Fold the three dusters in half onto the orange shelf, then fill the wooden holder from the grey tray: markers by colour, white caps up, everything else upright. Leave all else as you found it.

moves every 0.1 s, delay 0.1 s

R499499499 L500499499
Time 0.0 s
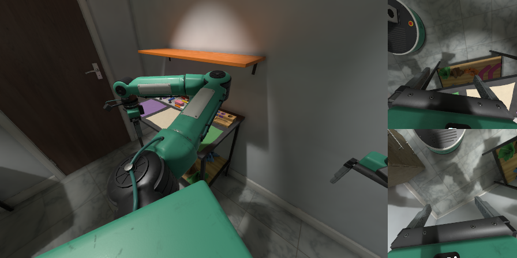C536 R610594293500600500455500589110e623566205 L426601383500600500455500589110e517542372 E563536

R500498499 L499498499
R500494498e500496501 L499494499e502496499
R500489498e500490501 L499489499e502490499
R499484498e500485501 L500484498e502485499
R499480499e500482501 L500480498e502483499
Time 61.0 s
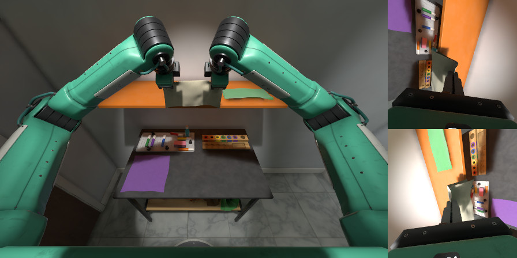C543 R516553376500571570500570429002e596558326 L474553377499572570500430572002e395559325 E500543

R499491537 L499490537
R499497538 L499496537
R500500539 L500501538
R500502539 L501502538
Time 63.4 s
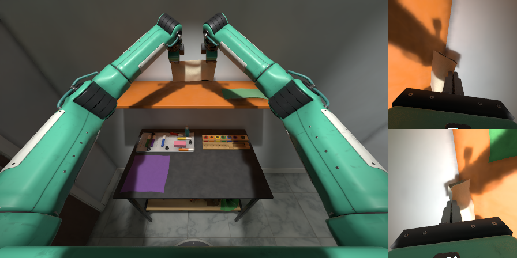C543 R516555439500571571500571429002e569551331 L473555439499571571500429571002e422552331 E500543

hold
R500502496 L500501495
R500506494 L500504493
R500510491 L499508490
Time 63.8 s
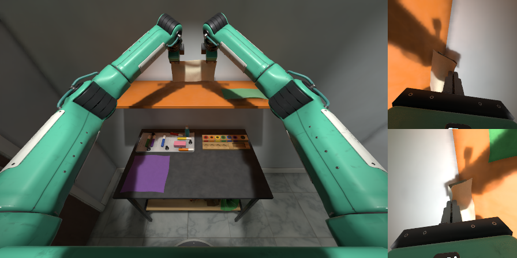C543 R516556438500571571500571429002e570552331 L474556438499571571500429571002e421553331 E500543

R499512488 L499510488
R499513486 L499511487
R500513486 L499511486
R500513486501499500500 L499511486
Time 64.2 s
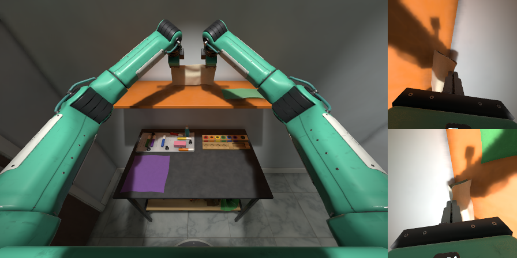C543 R516561434500571571500571429002e575557331 L473560434499571571500429571002e415558330 E500543

R499513486 L500512486501500499500
R499513486502500501500 L500512487502500499500
R500512487 L500512487503500500500
R501512487503500500500 L499512487
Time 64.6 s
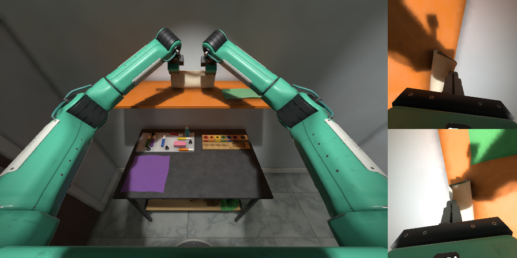C543 R515567429499569572500572431002e581563330 L473566429500569572499428569002e410563329 E500543

R501512486 L500512486502500500500
R501512485502500500500 L500512486503500500500
R500512485502500500500 L501511486503500500500
R499511486503500500500 L501511485502500500500
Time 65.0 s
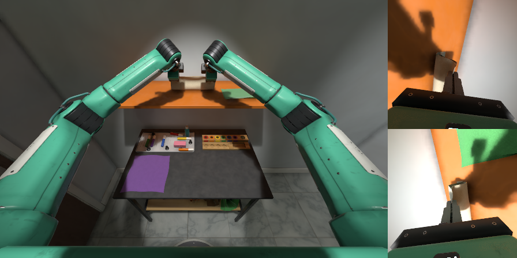C543 R516572424499567574500574433002e586568328 L473571424500566575500425566002e405568327 E500543

R499511486503500500500 L500511485502500500500
R500510485503500500500 L500511485503500500500
R500509484 L499510485
R500509483502500500500 L500510483502500500500
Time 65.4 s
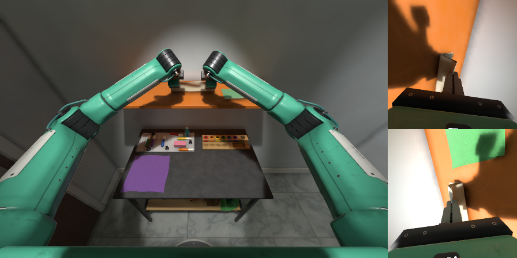C543 R515577418500564577500577436002e590572327 L473576418499564577499423564002e400572326 E500543

R501508483502500500500 L500509482502500500500e491506496
R501509483503500500500e509507496 L500509482503500500500
R500508484 L500507483
R500508484502500500500 L501508483502500500500
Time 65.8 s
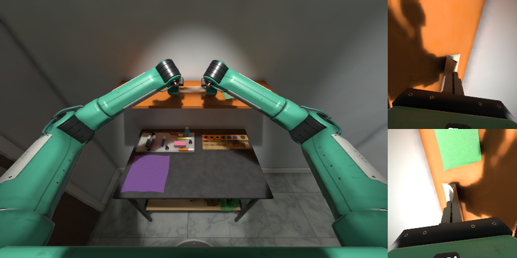C543 R515581411500561579500579439002e594575325 L473580411500561579499421561002e396575324 E500543

R500508483502500500500 L501507484502500500500
R500508483503500500500 L501508484503500500500
R500507484503500500500 L500507484503500500500
R500506486 L500506486502500500500
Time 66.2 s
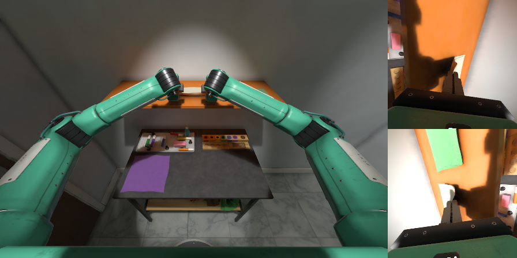C543 R516584405499559581500581441002e597579323 L473584405500559581499419559002e393579322 E500543

R500504489501500500500 L500503490
R500502494 L500501494
R500500498
hold
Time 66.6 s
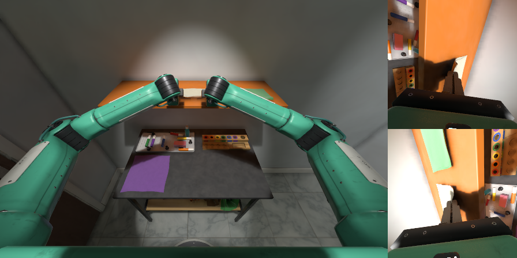C543 R516586402499557582500582443002e598580322 L473585402499558582499418558002e392580321 E500543

hold
L500498499501500500500
hold
L500499498
hold
R500498499500500500514 L500499498500500500514
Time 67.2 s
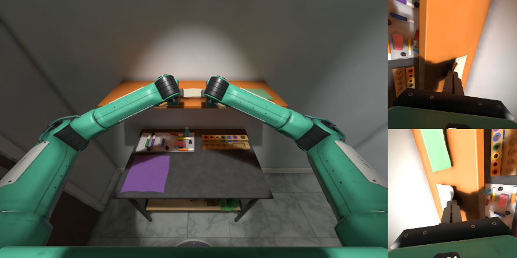C543 R515586402499558582500582442002e598580322 L473585402499557582499418557002e392580321 E500543

R500497499500500500505 L500499498500500500505
L500499498500500500496
R500499498501500500494
R500498498501500500506
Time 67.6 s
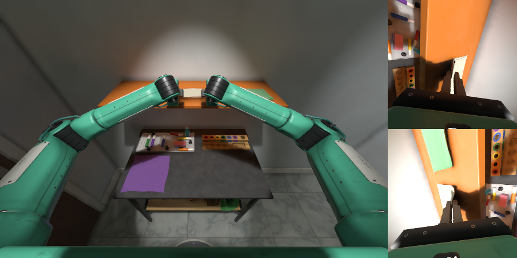C543 R515586402499557582500582443007e598580322 L473585402499558582499418558008e392580321 E500543

L500499499501500500503
R500497499500500500503 L500499499501500500506
hold
R500497499500500500503 L501498498
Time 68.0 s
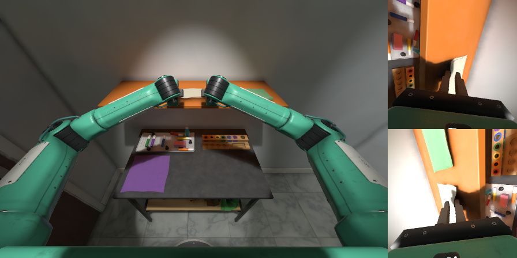C543 R515585402499557582500582443013e598580323 L473585402499557582499418557014e392580321 E500543

R500498498
R500498498
hold
R500498497 L499498498500501500503
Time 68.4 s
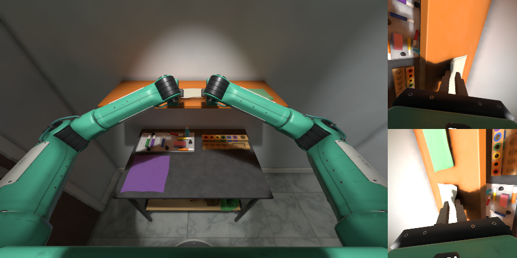C543 R515585402499557582500582443016e598579323 L473585401499557582499418557014e392580321 E500543

R500496495 L499497496
R500494492500500500505 L500494492
R500492488 L501492488
R501491486e502494500 L500490485500499500503
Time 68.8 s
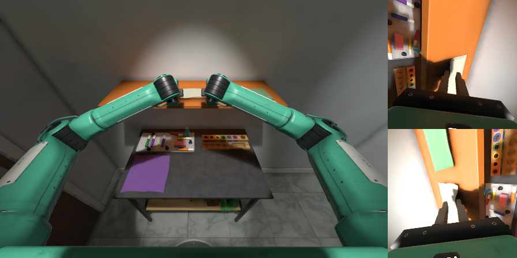C543 R515583399499557582500582443021e599579322 L474583399500557582500418557017e391580320 E500543

R500490485 L499490485
R500491485 L500490485
R500491484 L501491485
R500489481498500500511 L501490480499500500512e497494500
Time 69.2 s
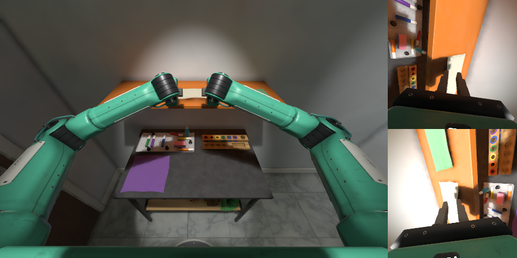C543 R515580393499557582500582443021e600577322 L473580393500557582499418557020e390579320 E500543

R499487473495500500500 L500489472495500500500e498490501
R499487465492500500512 L499488464492500501512
R499488460490500499500 L500486461490500500500
R500489463491500499506 L501488464491500500506
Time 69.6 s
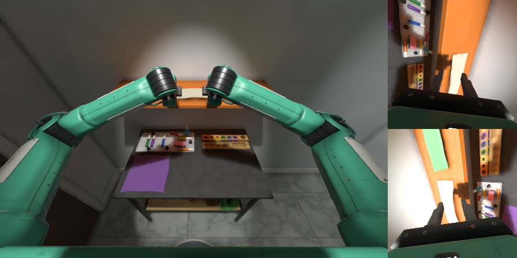C543 R515575381499565576500576435044e600574323 L473575380500564576500424564044e389574321 E500543

R500491471493500500500e497491502 L501491471492500500500
R500494482495501500500 L501494482
R500497492497501500500 L501496492498500500500
L500499497499500500500
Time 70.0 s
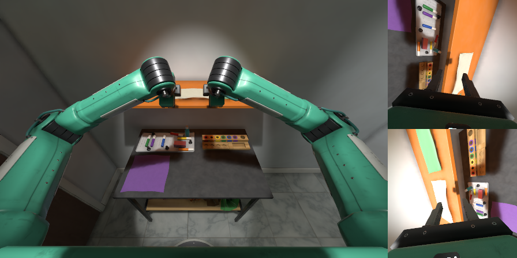C543 R515572373500570571500571430050e599571324 L473572372500570572500428570050e390572322 E500543

hold
hold
R501508493498500500500 L501508494497500500500
R501518487495500500500 L501518488495500500500
